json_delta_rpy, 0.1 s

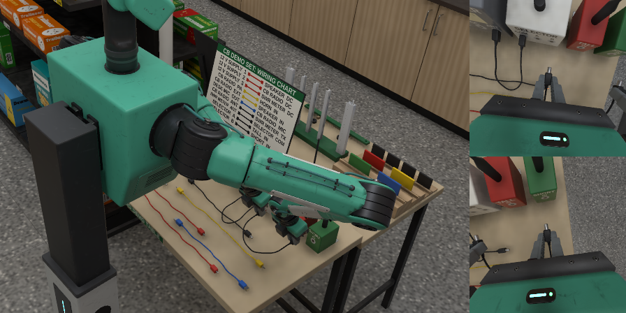R 460 -281 103, 34 -3 -94, -8 -100 1, 14. L 473 -121 101, 34 -2 -94, -7 -100 0, 14. Base. Camera -578 -962 1335, 58 54 -60, 72 -70 7

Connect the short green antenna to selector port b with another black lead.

{"right": {"position": {"x": 13.2, "y": -1.8, "z": -14.5}, "grip": 0.00}, "left": {"position": {"x": 13.1, "y": -1.3, "z": -14.1}, "grip": 0.00}}
